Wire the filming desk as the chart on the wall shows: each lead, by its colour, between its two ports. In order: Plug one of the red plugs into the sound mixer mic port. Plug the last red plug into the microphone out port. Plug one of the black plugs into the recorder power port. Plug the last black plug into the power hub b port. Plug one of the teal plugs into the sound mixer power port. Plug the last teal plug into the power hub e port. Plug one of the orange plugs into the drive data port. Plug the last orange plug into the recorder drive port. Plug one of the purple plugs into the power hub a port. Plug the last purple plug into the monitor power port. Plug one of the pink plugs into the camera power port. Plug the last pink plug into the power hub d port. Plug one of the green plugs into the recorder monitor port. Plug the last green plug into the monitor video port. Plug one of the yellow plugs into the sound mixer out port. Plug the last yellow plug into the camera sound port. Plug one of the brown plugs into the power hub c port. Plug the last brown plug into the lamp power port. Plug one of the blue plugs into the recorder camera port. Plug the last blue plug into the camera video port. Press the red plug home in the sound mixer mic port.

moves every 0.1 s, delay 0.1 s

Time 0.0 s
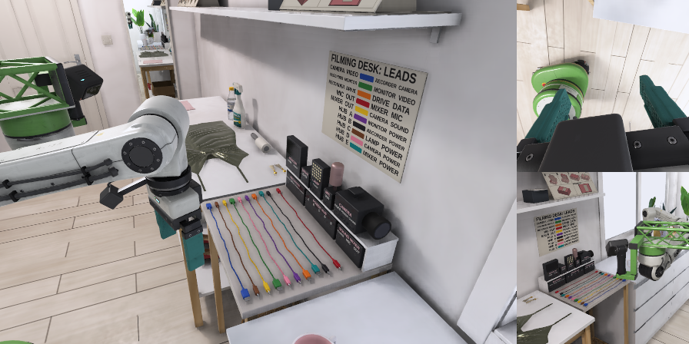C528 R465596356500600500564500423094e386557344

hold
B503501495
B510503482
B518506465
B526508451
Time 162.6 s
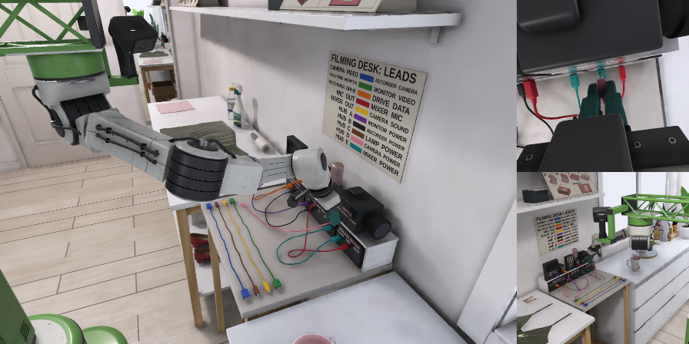C528 R557642436539591515535500406011e473564372

R501499501
R502499501
hold
R500499500
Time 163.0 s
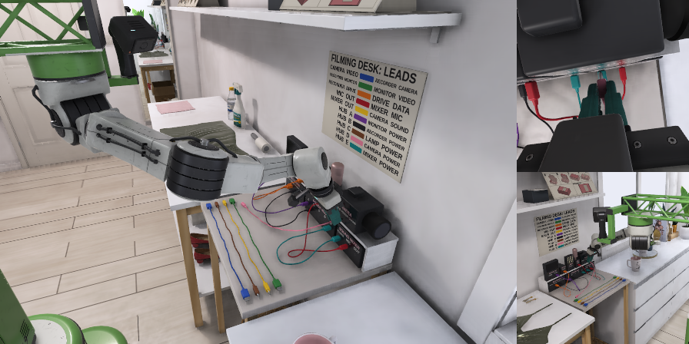C528 R557642437539591515535500406011e473564373

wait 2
R500499500
R501499501
R502499501
hold
R502500500
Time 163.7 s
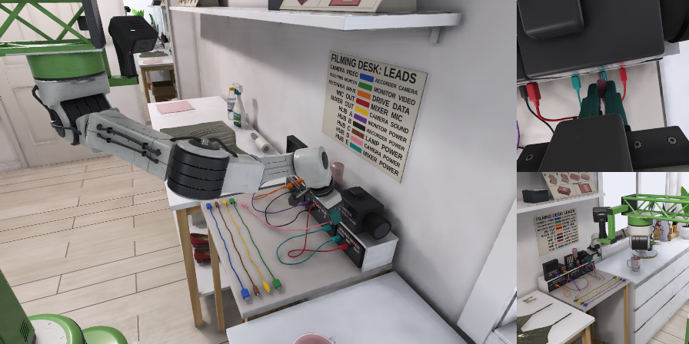C528 R558642437539591515535500406011e473564373

R503500501
R503499502
R503499501
R503499502
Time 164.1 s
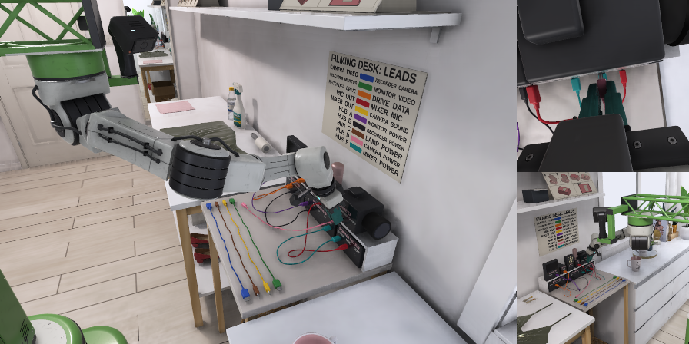C528 R559642437539591515535500406011e474564374

R504499502
R505499502
R505499502
R506499502
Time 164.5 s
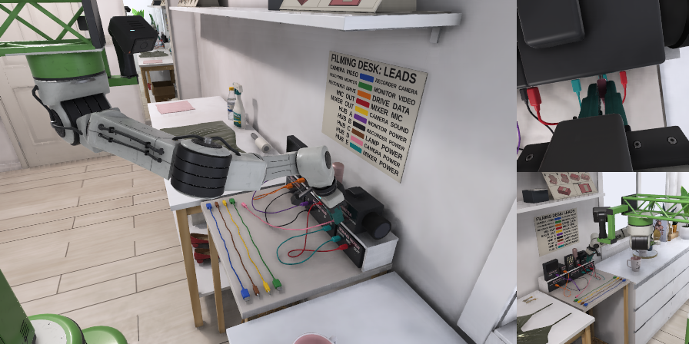C528 R559642437538591515535500406011e474564375

R506499503
R506499503
Re501498502
hold
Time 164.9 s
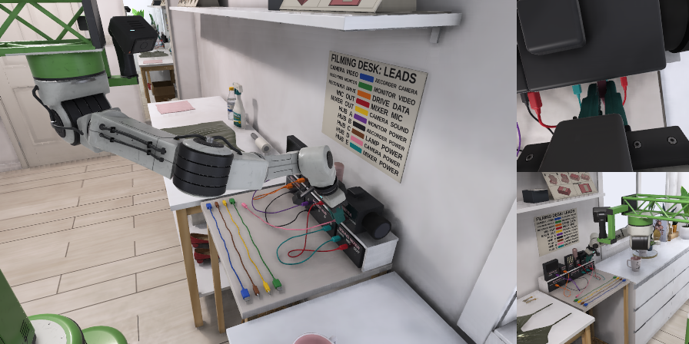C528 R560642438538591514535500406011e475564376

hold
hold
R502499501
R500499501
R499499500
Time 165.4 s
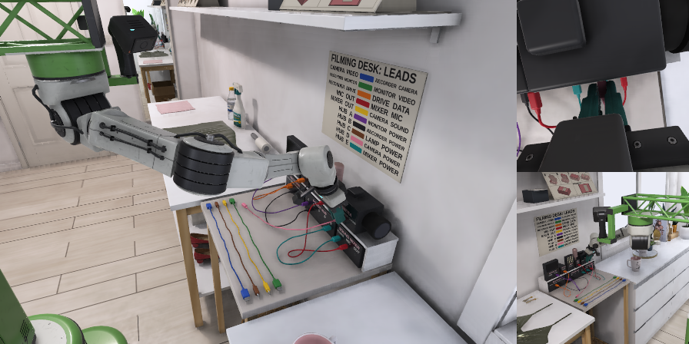C528 R560642438538591514535500406011e475563375

hold
R498499500
hold
hold
R499499500500500500514
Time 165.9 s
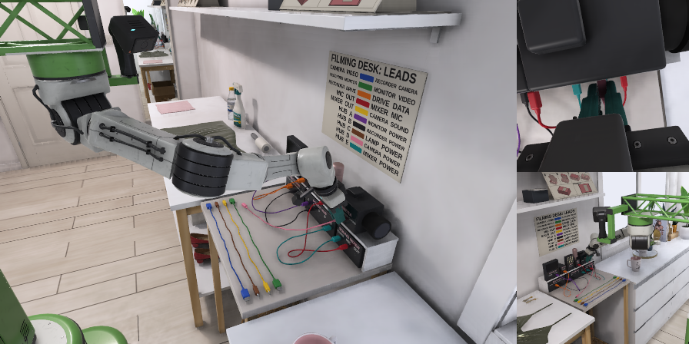C528 R560642438540591515535500406011e475564375

R499499500500500500510
hold
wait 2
R500500499
hold
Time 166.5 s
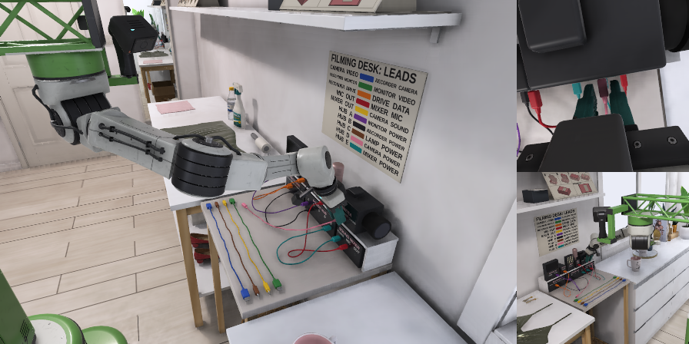C528 R560642438540591515535500406021e474564375

R500500500
hold
hold
R497493499
R493486497
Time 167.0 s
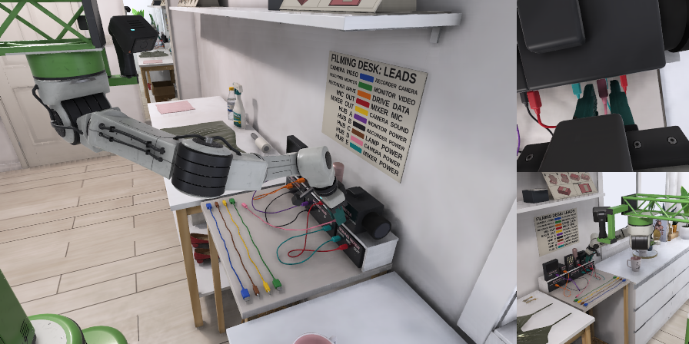C528 R560641438540591515535500406021e474563374

R486484497500498500500
R480489499500496500500e491489486
R472493505500491500500
R465496511500486500500
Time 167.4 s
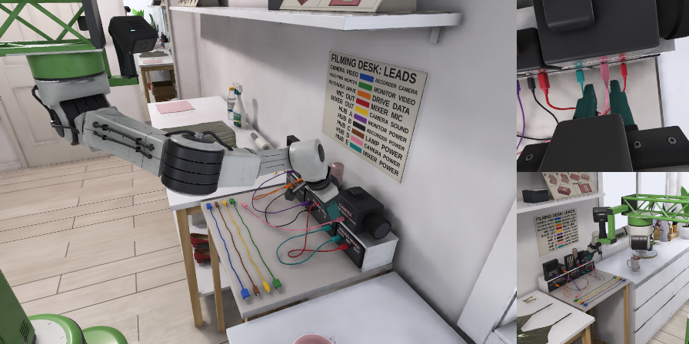C528 R551636438539591517541500409021e470559369

R465497515500483500500
R468499516500483501500e495492492
R472500515500484501500
R474500515501485500500
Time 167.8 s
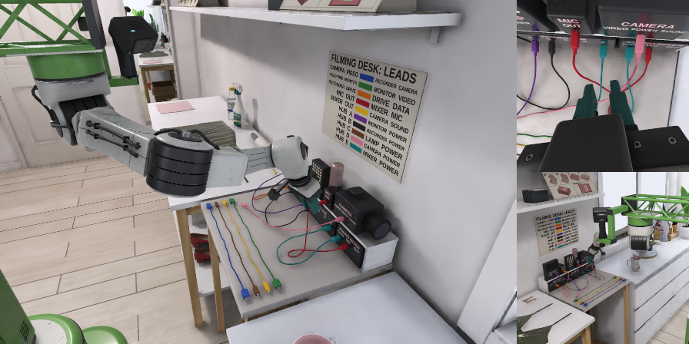C528 R538635444533591526562500422021e467556365

R475501515501485499500
R476502515501485499500
R478503515501485500500e500496499
R479503515501486500500
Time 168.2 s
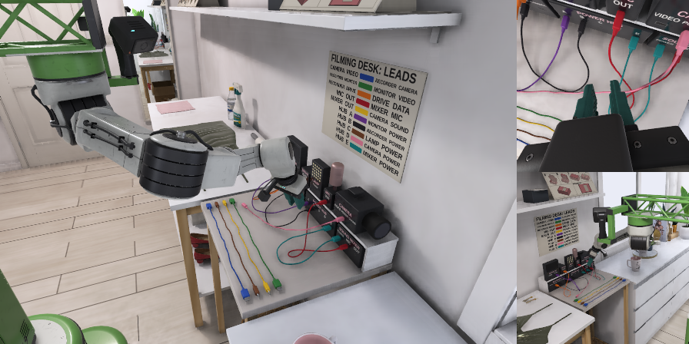C528 R527636451527590534578500437021e466556363

R480503516501486499500
R479504516501485500500
R480504516501485500500
R481503516501485499500
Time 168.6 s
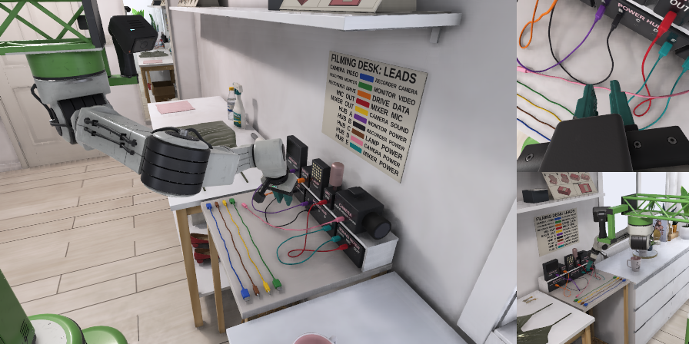C528 R519638458520589541590500456021e467556364

R482503516501485500500
R483503516502485500500e507494507
R483504516502486500500
R482505515501486500500
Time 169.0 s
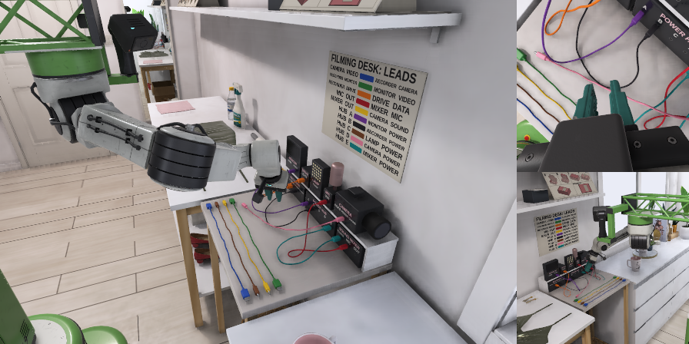C528 R511639465511588546597500476021e469554367

R482506516501485500500
R484505517501485500500
R485506516501485500500
R485507516501485500500
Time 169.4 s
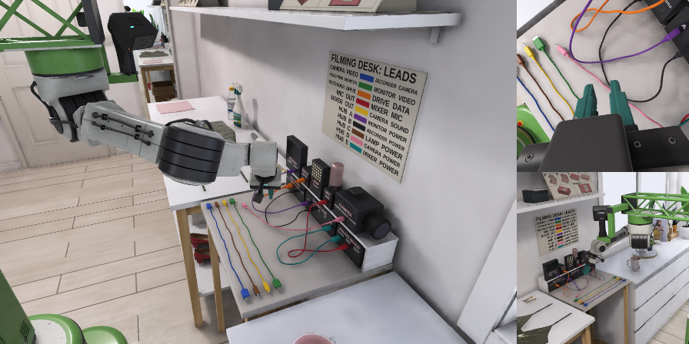C528 R504642472501587549600500498021e473555372

R485508515501486500500
R486509516500486500500
R486510516500485500500
R486510517501485500500e511505518
